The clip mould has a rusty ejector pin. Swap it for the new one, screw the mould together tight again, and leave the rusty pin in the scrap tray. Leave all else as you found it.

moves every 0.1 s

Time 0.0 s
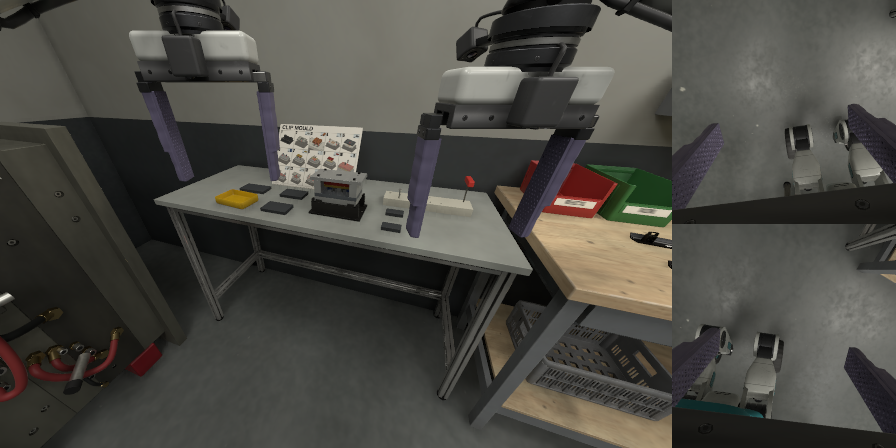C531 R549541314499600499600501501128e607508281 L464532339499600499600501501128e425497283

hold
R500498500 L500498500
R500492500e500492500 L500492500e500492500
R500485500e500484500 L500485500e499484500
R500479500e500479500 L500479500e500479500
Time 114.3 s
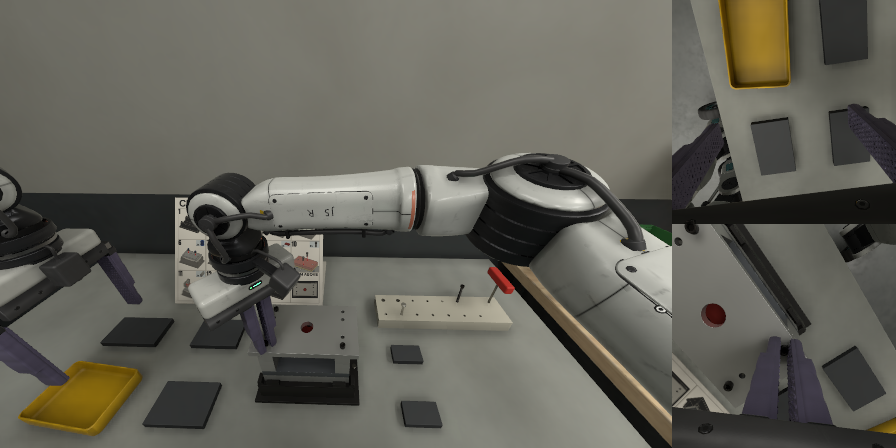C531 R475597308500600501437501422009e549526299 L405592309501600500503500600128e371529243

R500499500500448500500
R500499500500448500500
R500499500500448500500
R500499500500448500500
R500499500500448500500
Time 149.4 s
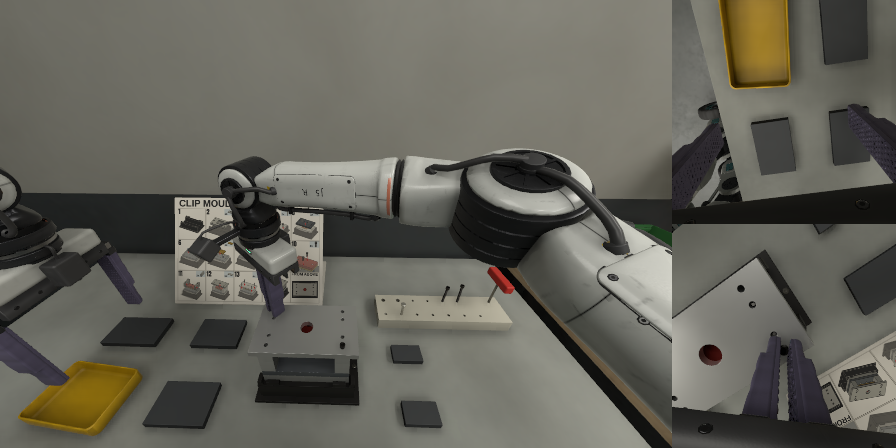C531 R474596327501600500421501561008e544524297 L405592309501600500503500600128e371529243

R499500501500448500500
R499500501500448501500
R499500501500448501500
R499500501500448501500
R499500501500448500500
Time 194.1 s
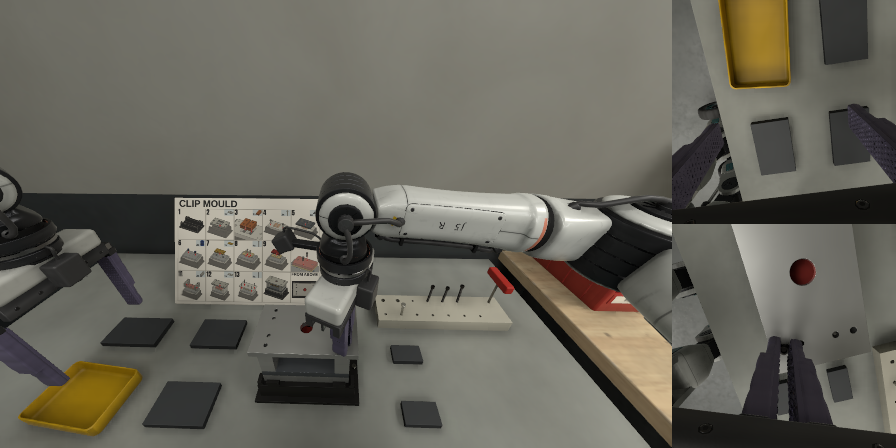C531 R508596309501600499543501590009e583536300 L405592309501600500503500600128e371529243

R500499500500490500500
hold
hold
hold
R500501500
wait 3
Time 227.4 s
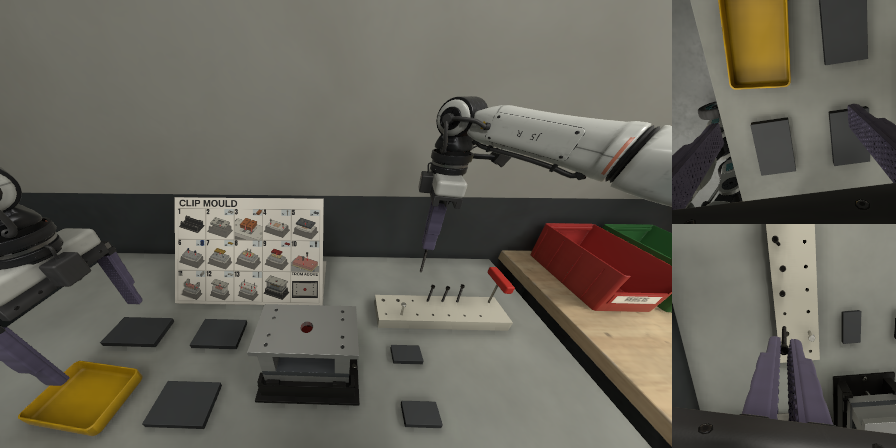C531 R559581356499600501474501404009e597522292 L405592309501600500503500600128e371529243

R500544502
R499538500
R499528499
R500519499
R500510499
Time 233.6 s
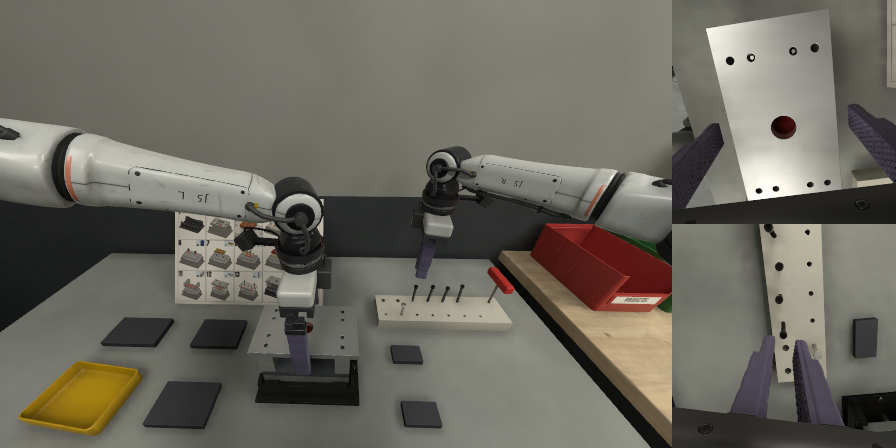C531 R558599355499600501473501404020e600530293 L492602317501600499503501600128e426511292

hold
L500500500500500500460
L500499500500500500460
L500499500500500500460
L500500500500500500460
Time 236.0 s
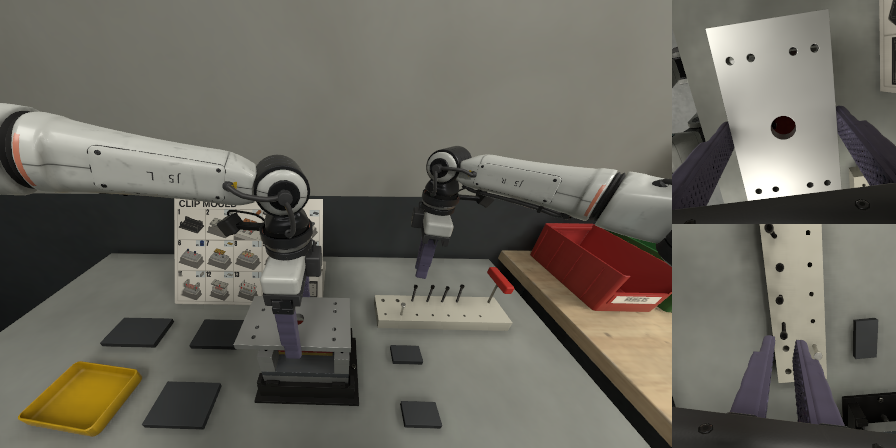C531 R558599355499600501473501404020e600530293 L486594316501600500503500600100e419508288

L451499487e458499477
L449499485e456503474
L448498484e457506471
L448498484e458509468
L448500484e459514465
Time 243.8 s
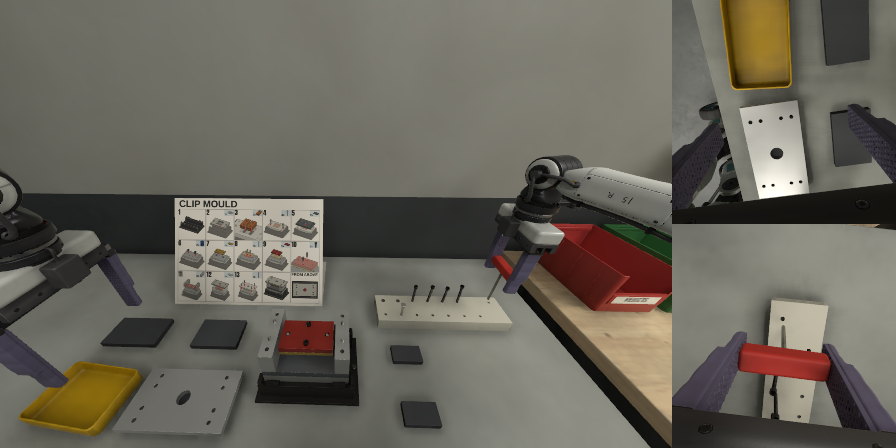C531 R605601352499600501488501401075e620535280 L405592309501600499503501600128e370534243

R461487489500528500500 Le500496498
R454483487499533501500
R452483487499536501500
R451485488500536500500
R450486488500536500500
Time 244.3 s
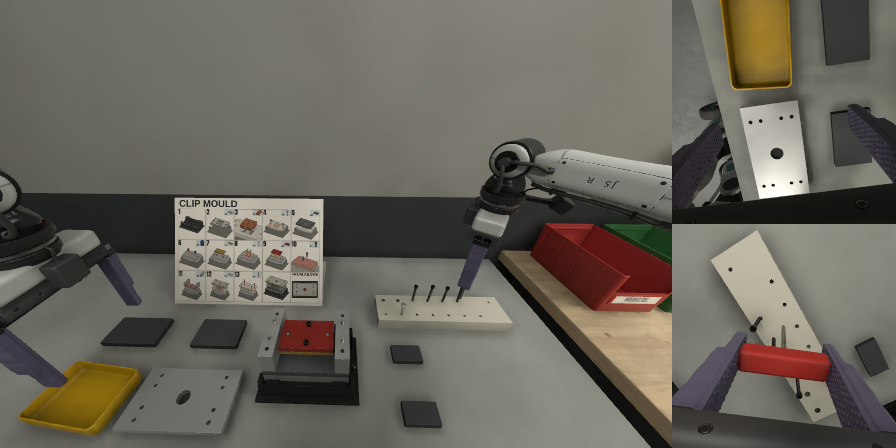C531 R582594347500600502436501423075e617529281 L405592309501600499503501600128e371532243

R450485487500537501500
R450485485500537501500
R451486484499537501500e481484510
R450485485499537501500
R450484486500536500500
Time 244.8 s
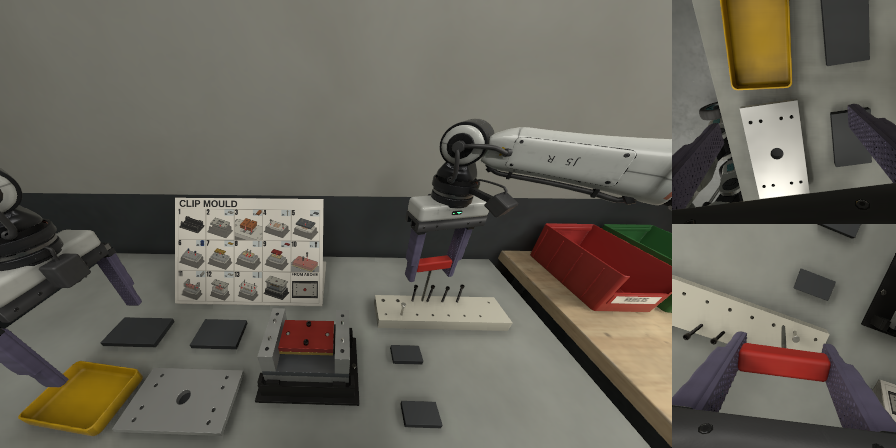C531 R551585338501600501401501490075e608522286 L405592309501600499503501600128e371533243

R450484487500536500500
R450485487500537501500
R451486486500537501500
R451486486500536500500
R451486485500536500500
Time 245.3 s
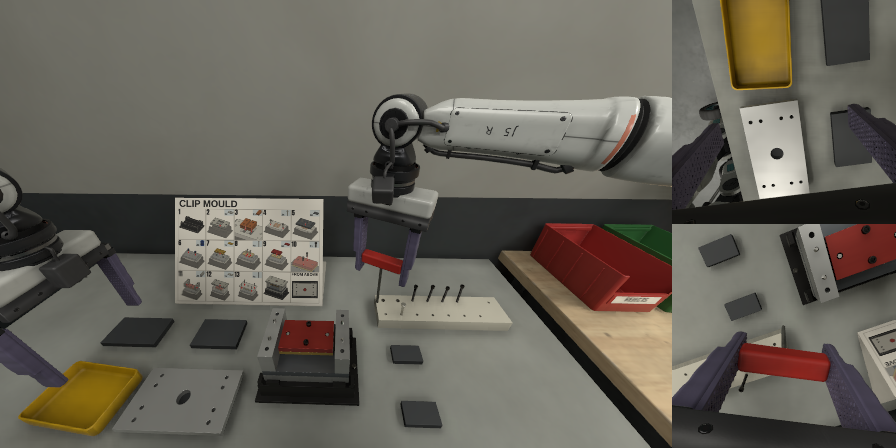C531 R523577331502600501417501556075e590513292 L405592309501600499503501600128e371533243

R450487485500537501500e462481502
R449489485500537501500
R449491486500536500500
R454494487500532500500
R461496489500528501500
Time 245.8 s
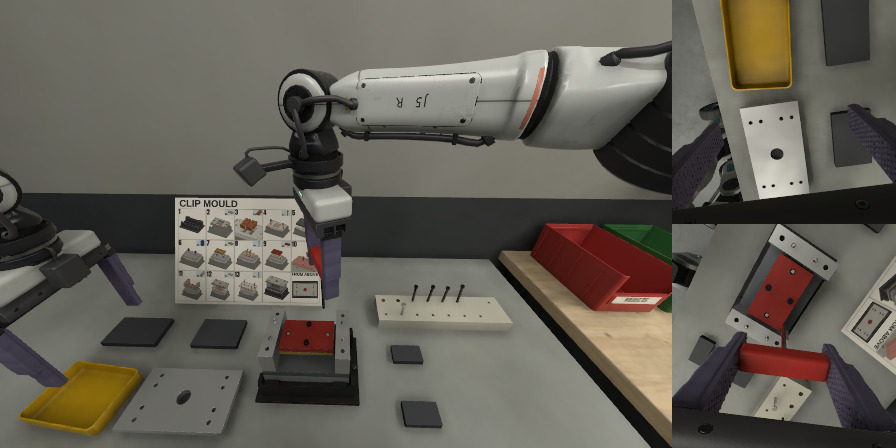C531 R497572324502600500468501595075e567505292 L405592309501600499503501600128e371532243

R473502492500520501500
R485507495500511501500
R494505498500505501500
R498502499
L500500500
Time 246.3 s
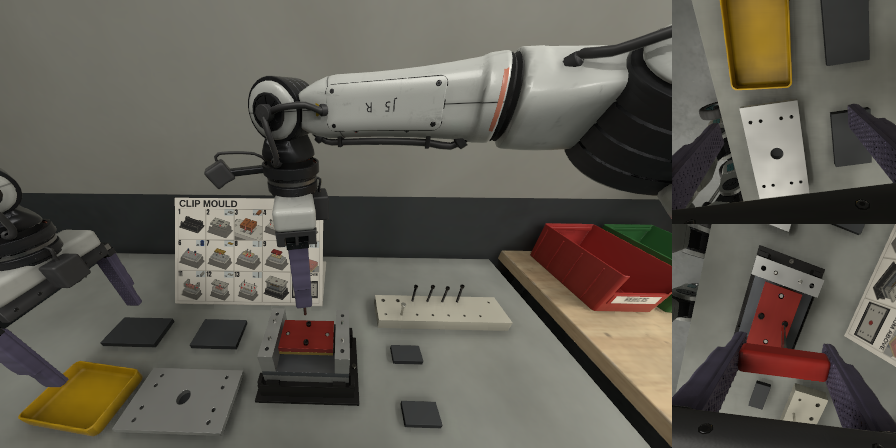C531 R491573322501600499484501599075e561504292 L405592309501600499503501600128e371533243

R500500500
R501501501500497500500
R502508502500485500500
R503516503500474500500
R503517503500478500500
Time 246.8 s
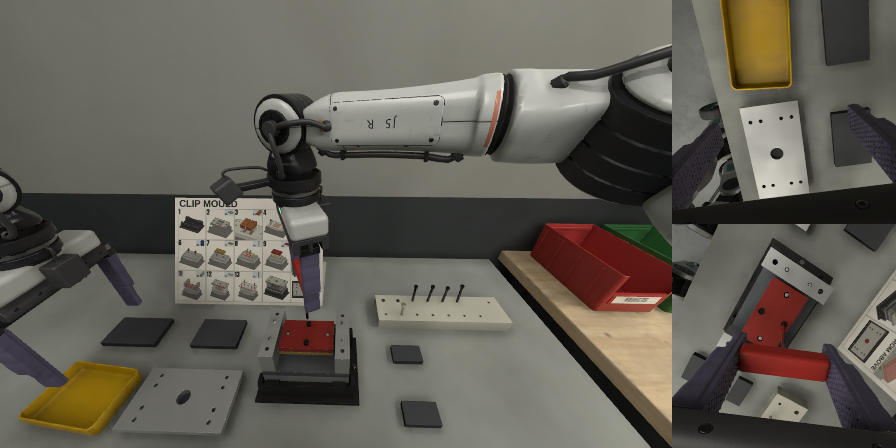C531 R492578323501600499459501591075e562507293 L405592309501600499503501600128e371533243

R502514502501488500500
R501508500
R500505500500499500500
R500504500
R500505500499499500500
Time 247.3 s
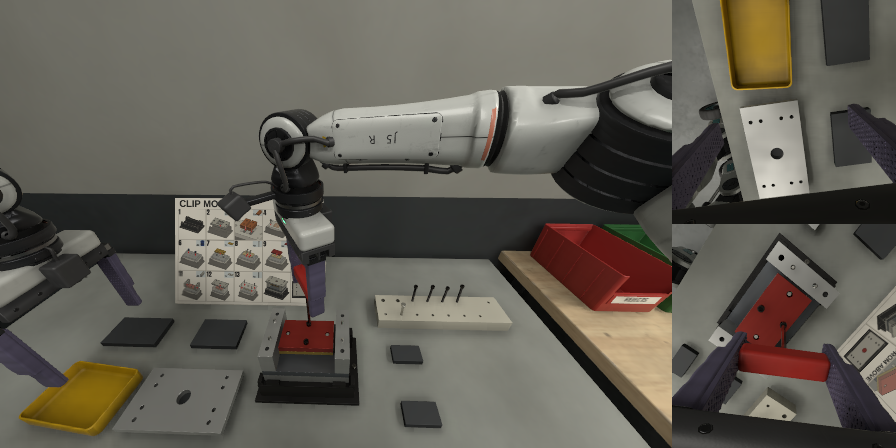C531 R492581323501600500453500588075e562510295 L405592309501600499503501600128e371533243

R499506500500493500500
R500505500500487499500
R500502501500490499500
R500502501500496500500
hold
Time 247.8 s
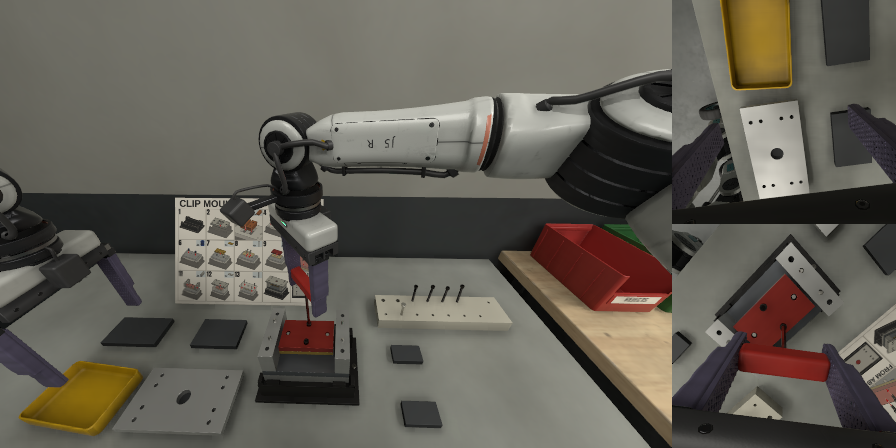C531 R492582323501600500441501581075e562511295 L405592309501600499503501600128e371533243

hold
R500502501500478500500
R500502501500455500500
R500502500501447500500
R500502500501447500500
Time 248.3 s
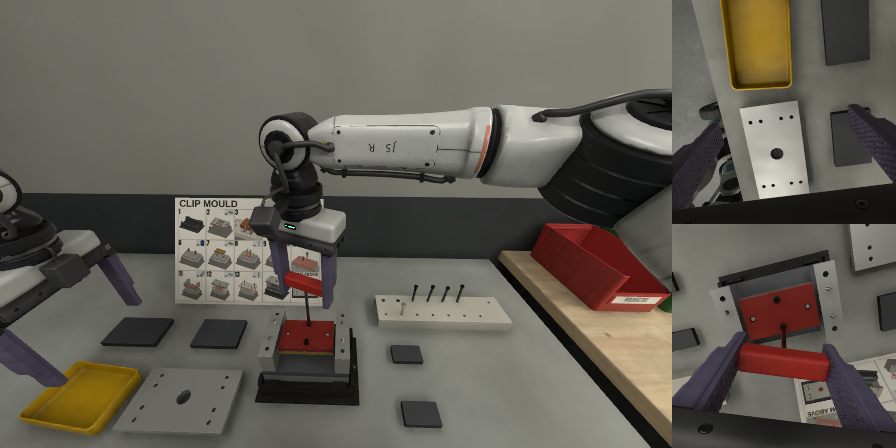C531 R491582323500600501408500540075e563514296 L405592309501600499503501600128e371533243

R500502500500447499500
R500502500500447499500
R500502500500447500500
R500502499500447500500
R500502499500447500500
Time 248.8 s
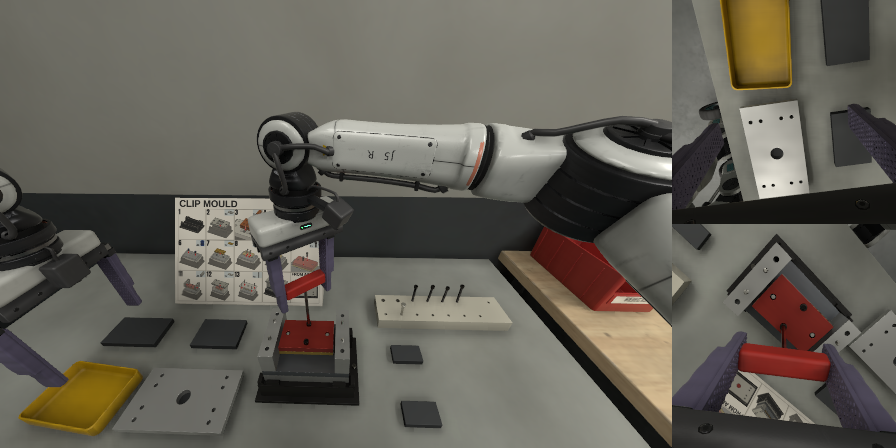C531 R491582322500600501418500443075e563519298 L405592309501600499503501600128e371533243

R500502499500446499500
R500502499500446499500
R501502499500447500500
R501502499500447500500
R501502499500447500500
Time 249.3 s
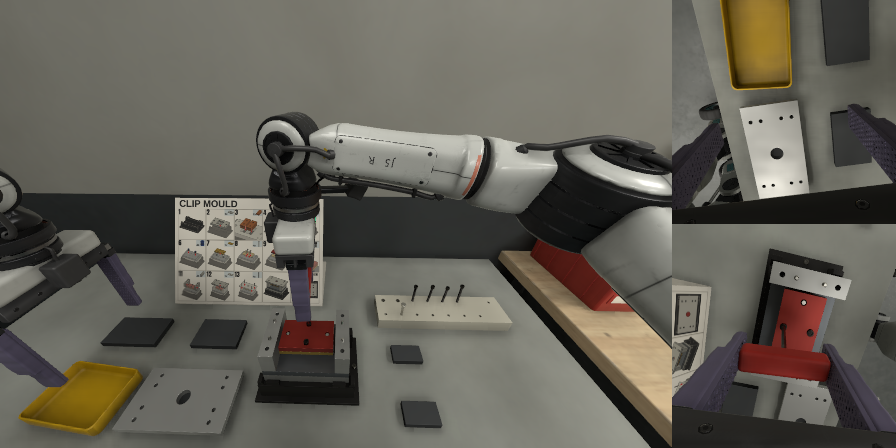C531 R492582321499600501515501401075e563523300 L405592309501600499503501600128e371533243

R502502499500447499500
R502502499500447499500
R502502500499447499500e499504501
R502502500499447499500
R502502500500447499500
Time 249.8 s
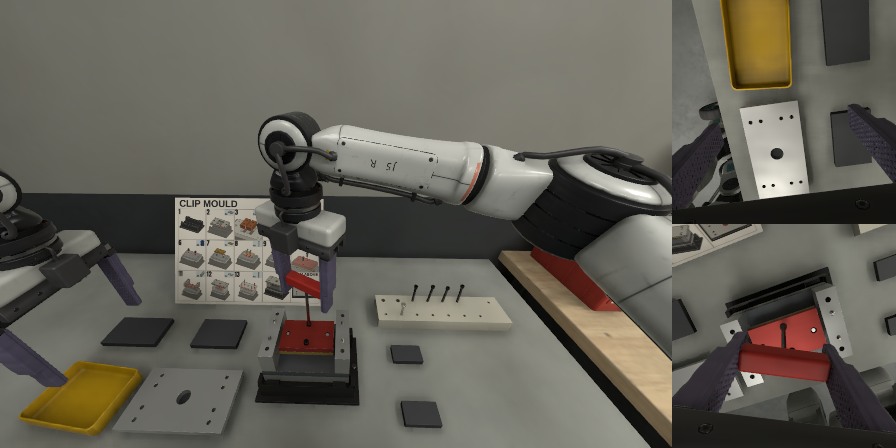C531 R493582321498600500587501451075e564525300 L405592309501600499503501600128e371533243

R502502500500446499500
R502502501499446499500
R502502501499447499500
R502502501500447499500
R502502501500451499500
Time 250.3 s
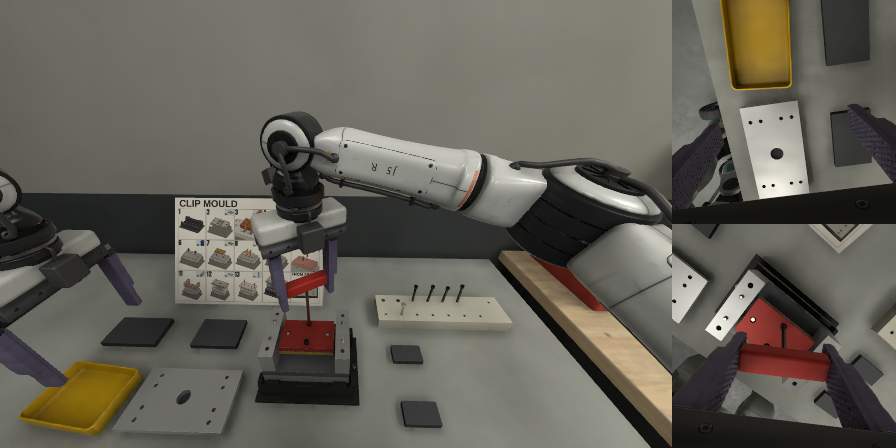C531 R493582323499600499582501557075e564528301 L405592309501600499503501600128e371533243

R501502500500470499500
R501502500500489499500
hold
hold
R502501500500505500500
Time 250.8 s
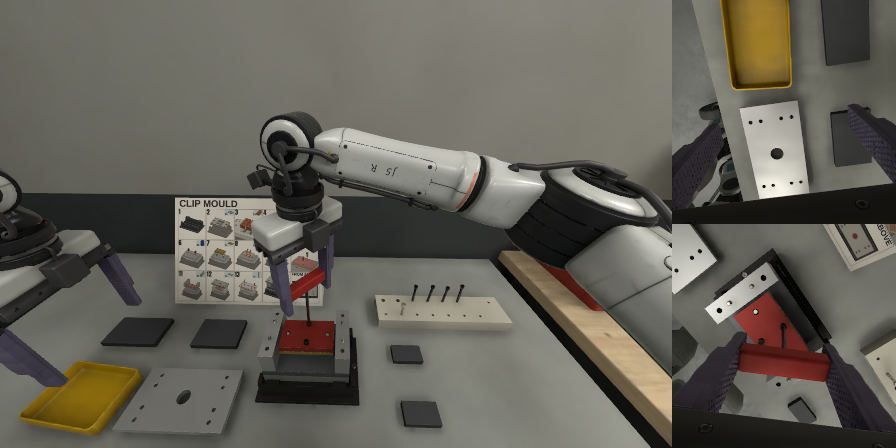C531 R493582323500600499571501571075e564529301 L405592309501600499503501600128e371533243

R502500500500510500500
R501499500499510499500
R501497500499508499500
R501495500500505499500
R501494500501503499500
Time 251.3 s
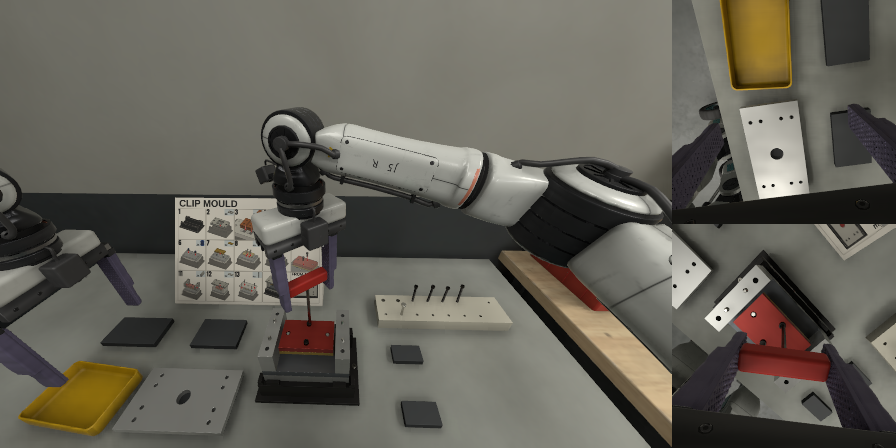C531 R494581323500600499580501559075e564528301 L405592309501600499503501600128e371533243

R500494500
R499492500
R499486498499503500500
R499482497500510500500e499481495
R499486497500526500500e501476493
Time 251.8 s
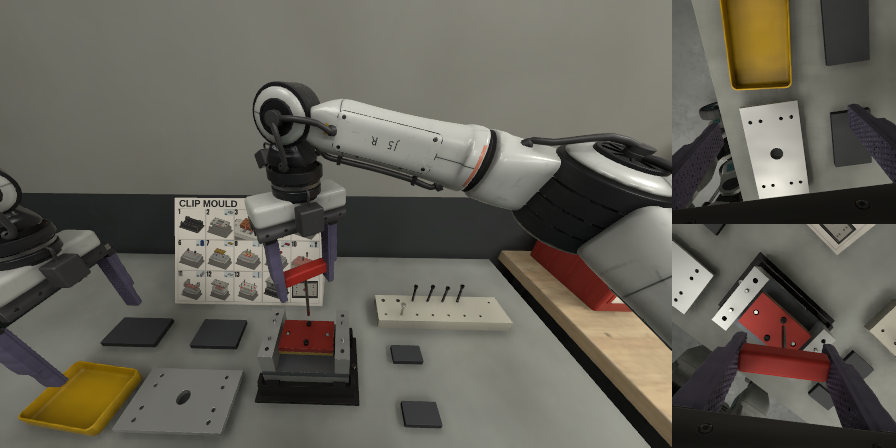C531 R493575322500600499585500552075e563523300 L405592309501600499503501600128e371533243

R499494498500540500500
R500498498500546501500
R500499498500547501500
R500499497499547500500
R500499497499547500500
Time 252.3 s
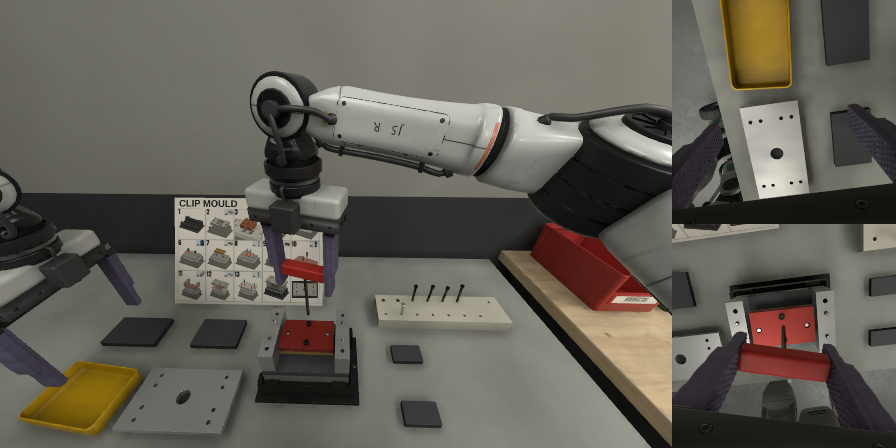C531 R494573320499600499593500462075e563517298 L405592309501600499503501600128e371532243

R499499497500547500500
R500499498500548500500
R500500497500548500500e501489496
R500500497500547500500
R500500497500547500500
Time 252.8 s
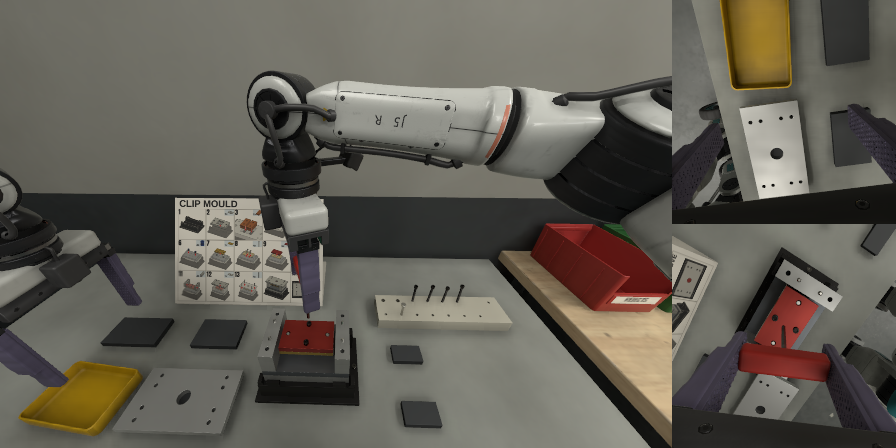C531 R493573317499600500527500404075e564513296 L405592309501600499503501600128e371533243

R499500497500547500500
R500499497500548500500
R500499497500548500500
R500500497500547500500
R500500497500547500500
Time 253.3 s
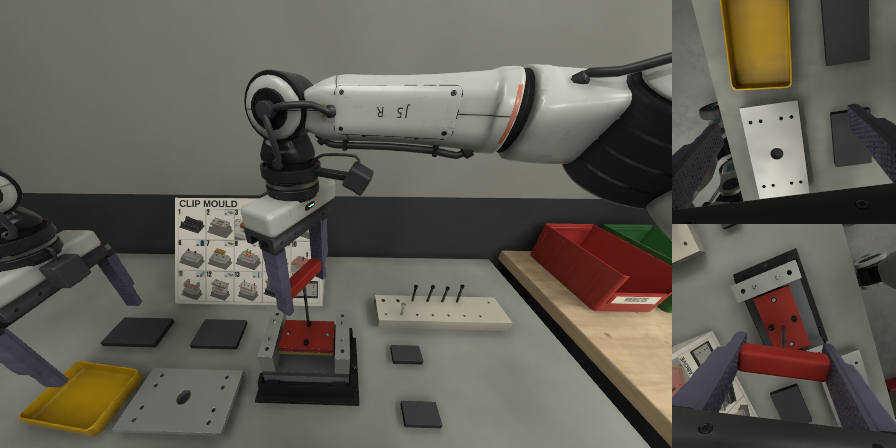C531 R492573316500600501440500420075e564508294 L405592309501600499503501600128e371533243

R500499497501547500500
R500499497500547500500
R499500497500548500500
R500500497500548500500
R500500497500547500500
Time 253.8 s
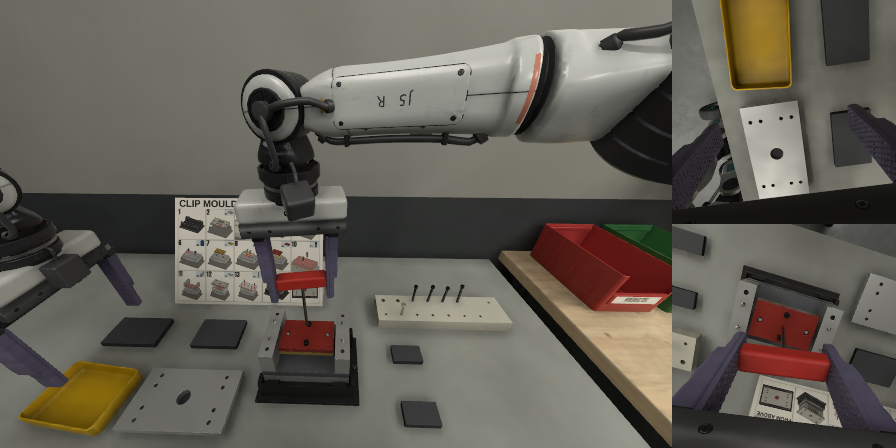C531 R492572315501600501400501498075e563502291 L405592309501600499503501600128e371533243

R500499497500547500500
R499500497500547500500
R499500497500548500500
R499500497500548500500
R499500497500546500500e494486488
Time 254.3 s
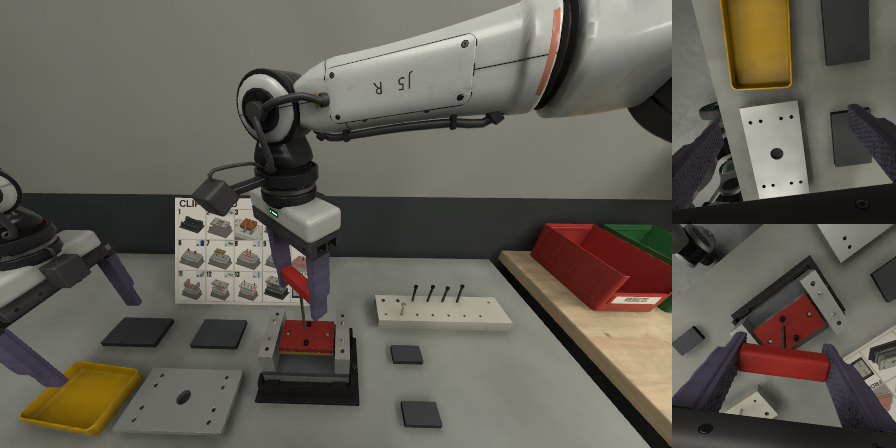C531 R491572314501600501431500572075e561496286 L405592309501600499503501600128e371533243

R500502497500540500500
R500503497500531500500
R500502499499518500500
hold
R500500500
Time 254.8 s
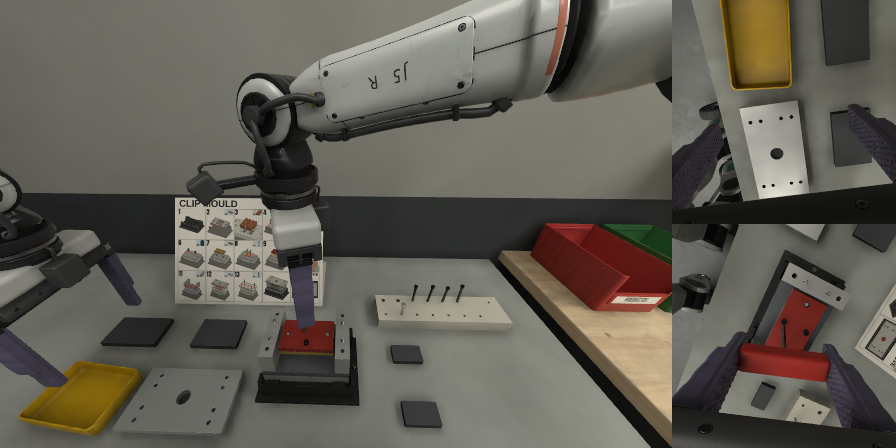C531 R491573313501600499472501596075e559492283 L405592309501600499503501600128e371533243

hold
hold
hold
R501507501501493500500
R501514501501486500500
R500516501500487500500
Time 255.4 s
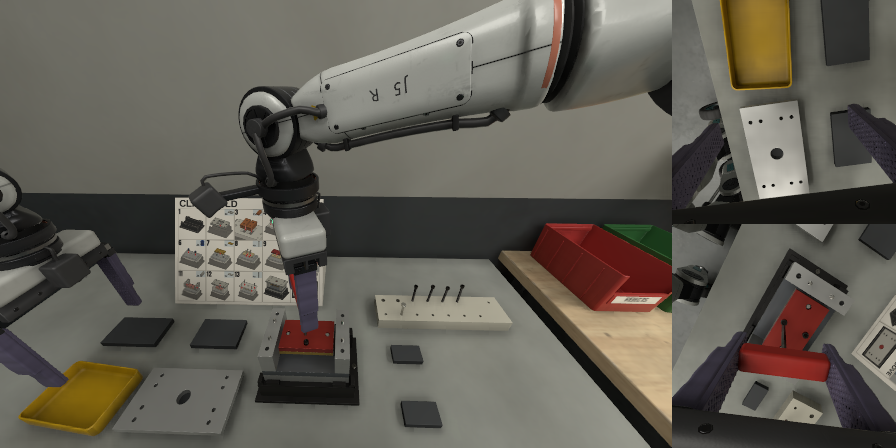C531 R492576313501600500465500593075e560494284 L405592309501600499503501600128e371533243

R500514501500492500500
R500510500
R500506500
R500505500
R500505500500499500500
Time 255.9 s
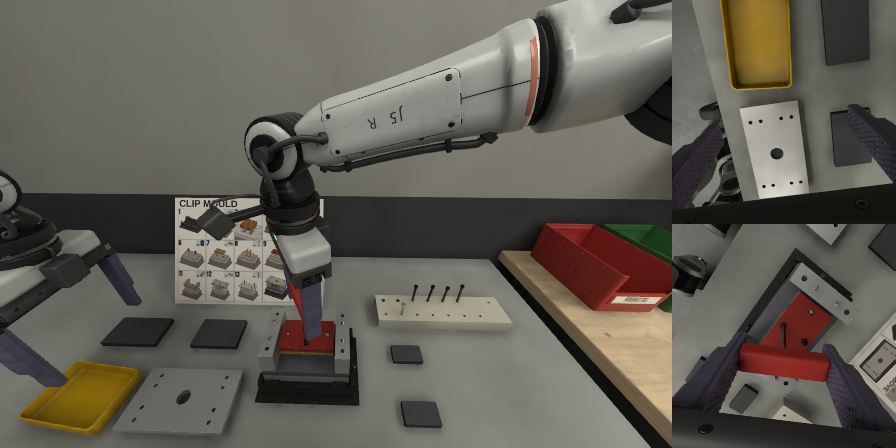C531 R491582314501600500455500589075e560496286 L405592309501600499503501600128e371533243

R500503501500492500500
R499502501500486500500
R500502501500490500500
hold
hold
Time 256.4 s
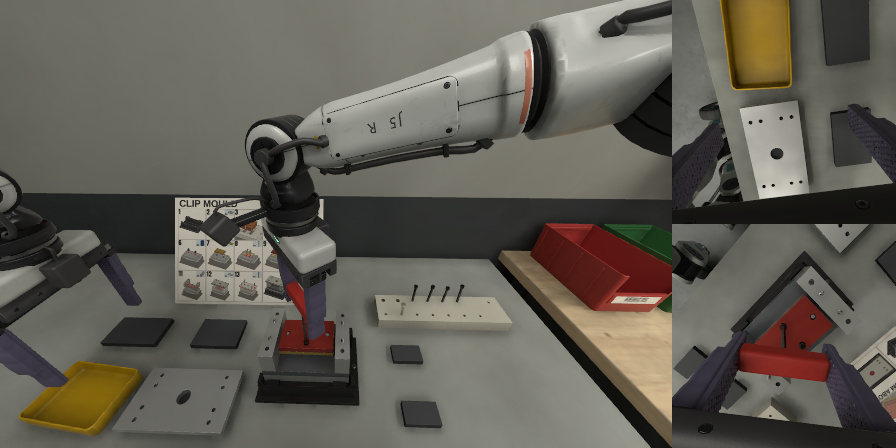C531 R491582314501600500443501582075e560497287 L405592309501600499503501600128e371533243

R499502501500477500500
R499502501500455500500
R499502501500447500500
R499502500500446501500
R499502500500447501500
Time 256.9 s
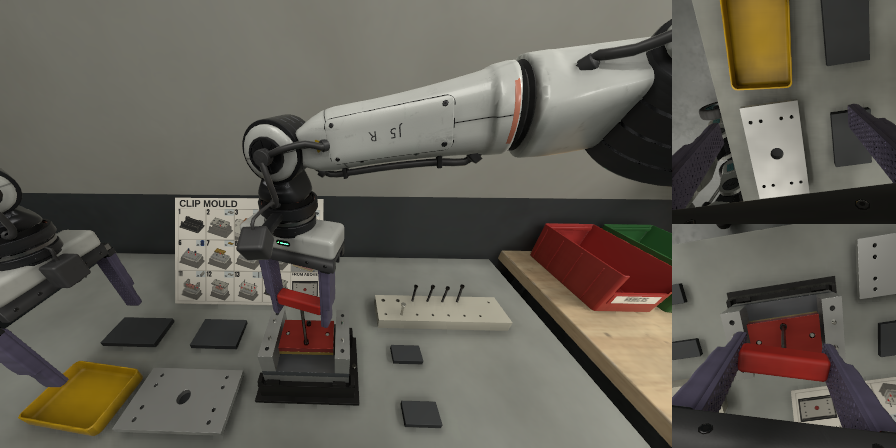C531 R491582313501600501403501522075e562503291 L405592309501600499503501600128e371533243

R499502500500447500500
R499501499500446500500e503511506
R500501499500446501500
R500501499500447501500
R500501499500447500500
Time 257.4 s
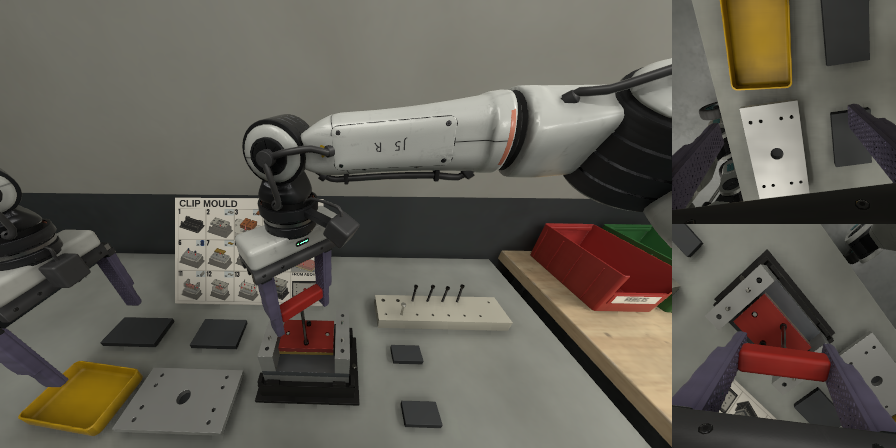C531 R491582312500600502423501436075e564510295 L405592309501600499503501600128e371533243

R500501499500447500500
R500501499500447500500
R500501499500447500500e501509504
R500501499500447500500
R501501499500447500500
